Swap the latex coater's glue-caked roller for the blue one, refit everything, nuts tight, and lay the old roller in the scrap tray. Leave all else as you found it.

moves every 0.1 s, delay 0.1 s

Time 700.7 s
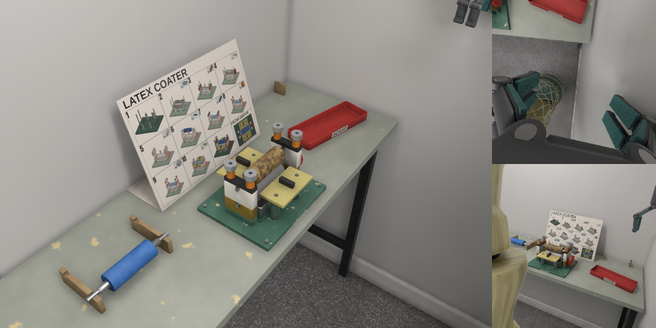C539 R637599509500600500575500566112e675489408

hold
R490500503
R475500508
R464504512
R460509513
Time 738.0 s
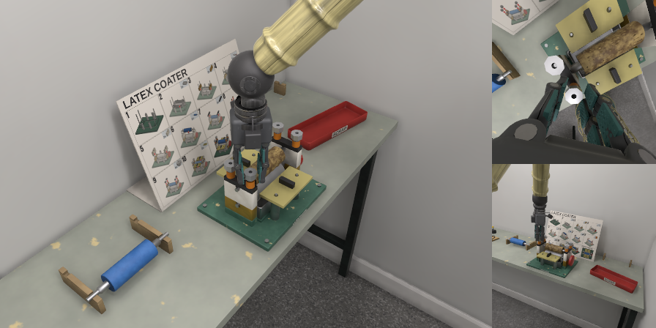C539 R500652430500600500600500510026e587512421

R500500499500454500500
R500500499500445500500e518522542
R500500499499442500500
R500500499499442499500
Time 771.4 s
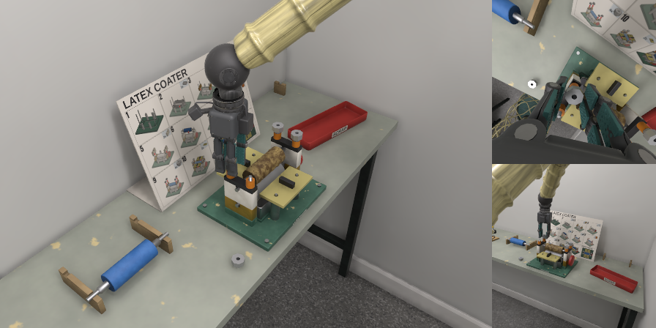C539 R489652439500600500549500587033e589528443

R500500500500556500500
R500499500500556500500e482481463
R499499499501557500500
R500499499501557500500e481486460
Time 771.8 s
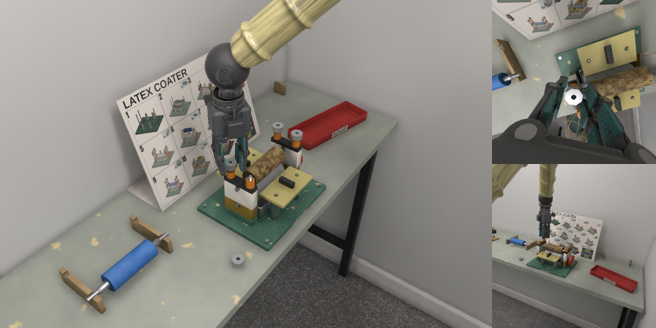C539 R489652439500600499598500521033e582519428

R500499499500556500500
R500499500500556500500
R500499500500541500500
R500499499501518500500
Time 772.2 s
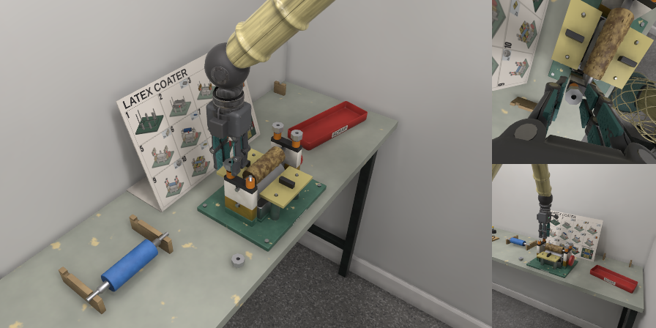C539 R488652439500600500581499442033e573514410

R500500500
R500500500500500500500
R499500499500500500466
R500500499500499500500
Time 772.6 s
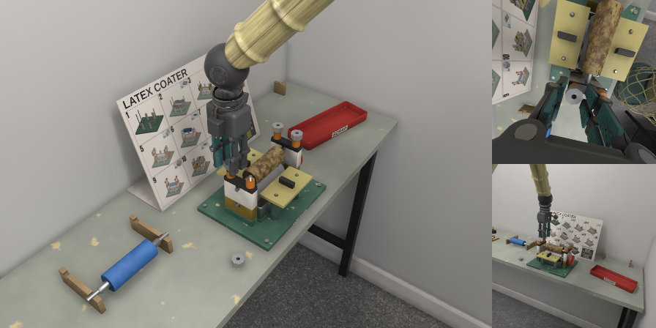C539 R488652439500600500576500435033e571513406

R500500499500497500500
R500500499500482500500e509502517
R500500499500461500500
R500500499499447500500
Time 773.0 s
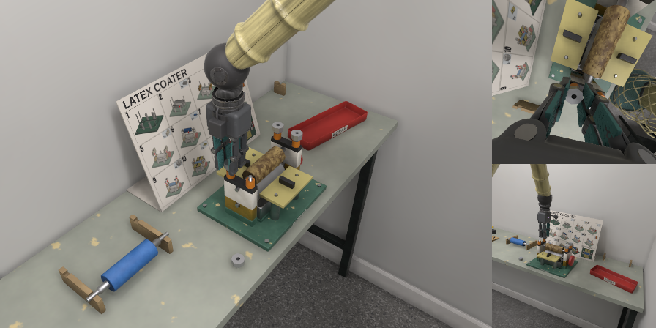C539 R488652439500600501587500450024e572513408

R500500499499443500500e521513544
R500500499499443499500
R500500499499443499500e520519544
R500500499499443499500
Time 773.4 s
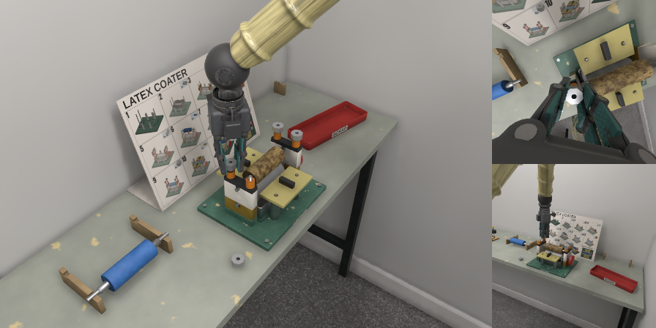C539 R488652439500600501598500521024e580518425

R500501499499442499500e518524541
R500501499499443499500
R500501499499443500500e515526536
R500501499499443500500
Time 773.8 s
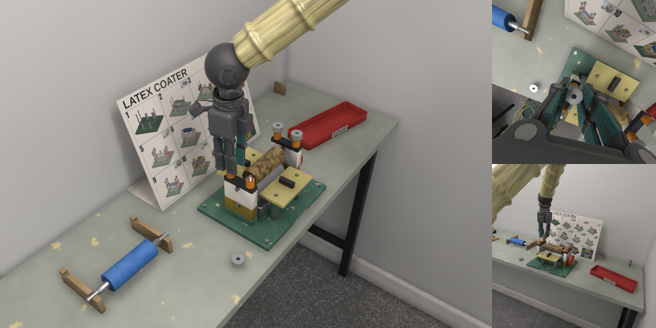C539 R489652439500600501539499592024e588527441

R500501499499443499500e512527531
R500501499499443499500
R500501499499443500500e510526526
R500501499499443500500
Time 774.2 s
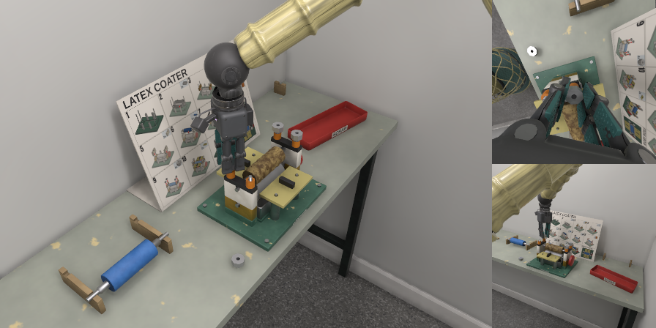C539 R489652439500600501456500590024e593537453

R500501499499444500500e507525521
R500501499499445500500
R500501499499446499500e506523517
R500501499500446499500
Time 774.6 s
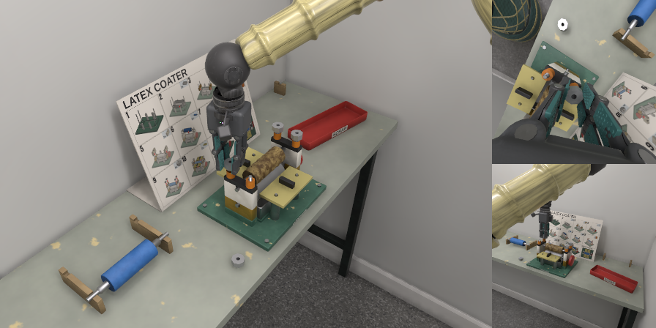C539 R489652439500600500407499538024e597546462

R500501499500446499500e504520514
R500501499499446499500
R500501499499446499500
R500501498500452499500e501515508
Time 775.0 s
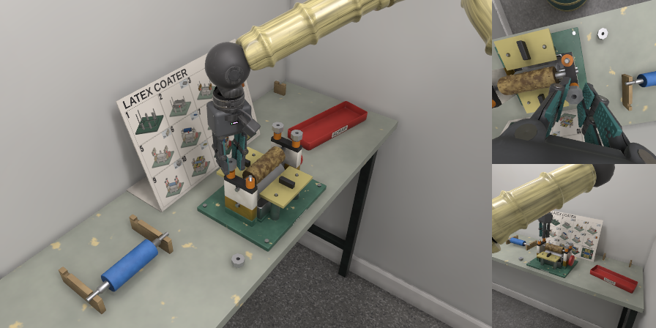C539 R489652439500600500413500450024e599555468

R500501498500472500500
hold
hold
R500502499500502500514
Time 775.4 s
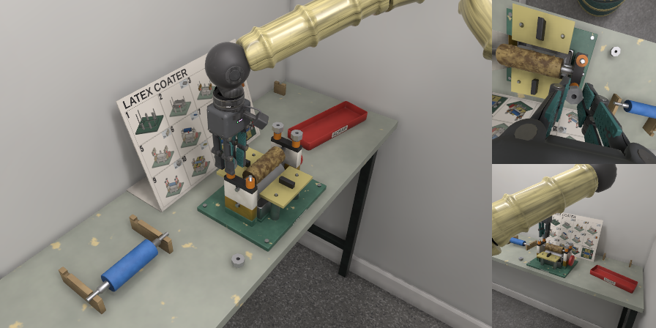C539 R489652439500600500436500423024e599559470

R500502499500507500509
R500502499500525500500
R499500499500544500500e497488492
R501498499500553500500
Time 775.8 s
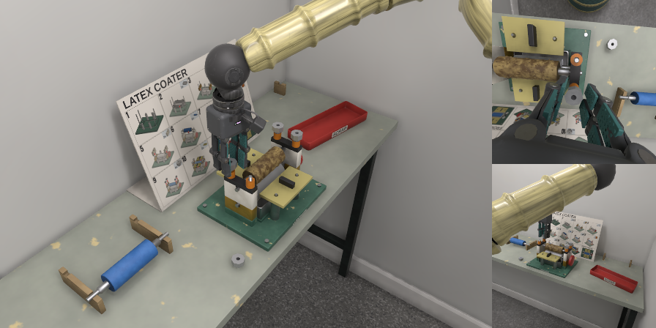C539 R488652439500600500418500442033e599557469

R501498499500554500500e498484490
R500499500500554500500
R500500500500554500500
R500499500500554500500e495481487
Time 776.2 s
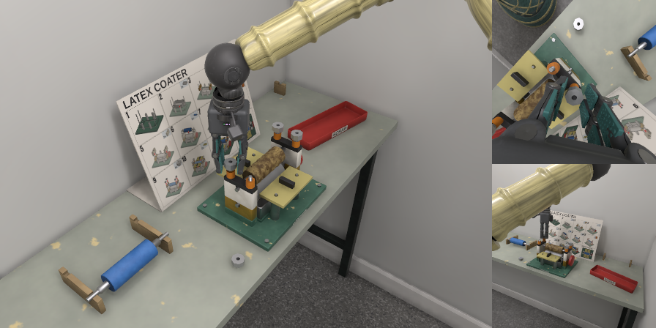C539 R489652439500600500402500520033e597550464

R500499499501554500500
R500500499501554500500e493480483
R499499499500555501500
R500499500500556501500
